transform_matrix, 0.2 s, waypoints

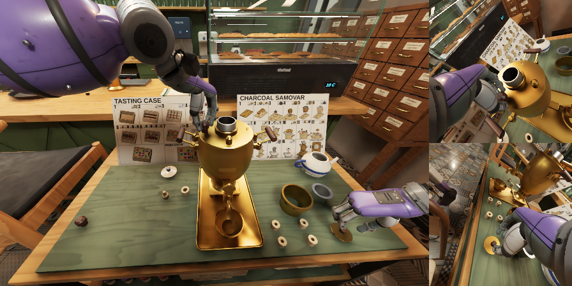R 316 -402 69, 0 0 -100, 46 89 0, 28, tips 15 26 124, 23 68 125, 6 68 126, -10 40 66. L 536 -32 287, 0 0 -100, -74 68 0, 23, tips 15 -28 124, 24 -65 125, 6 -66 126, -10 -42 57. Base. Head -8 37. Camera 196 -12 478, 79 -11 -60, -14 -99 0
right matrix: -0.889 0.459 -0.003 0.316 0.459 0.889 0.001 -0.402 0.003 -0.001 -1.000 0.069; gripper: 0.028; thumb: 0.015 0.026 0.124; index: 0.023 0.068 0.125; middle: 0.006 0.068 0.126; ring: -0.010 0.040 0.066
left matrix: -0.678 -0.735 0.000 0.536 -0.735 0.678 0.001 -0.032 -0.001 0.001 -1.000 0.287; gripper: 0.023; thumb: 0.015 -0.028 0.124; index: 0.024 -0.065 0.125; middle: 0.006 -0.066 0.126; ring: -0.010 -0.042 0.057
base: 0.000 0.000 0.000
head: -0.139 0.647

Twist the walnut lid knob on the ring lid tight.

right index: 0.023 0.068 0.126
left matrix: -0.369 -0.929 -0.001 0.535 -0.929 0.369 0.001 -0.032 -0.001 0.001 -1.000 0.287; gripper: 0.028; thumb: 0.015 -0.025 0.124; index: 0.024 -0.068 0.125; middle: 0.006 -0.068 0.126
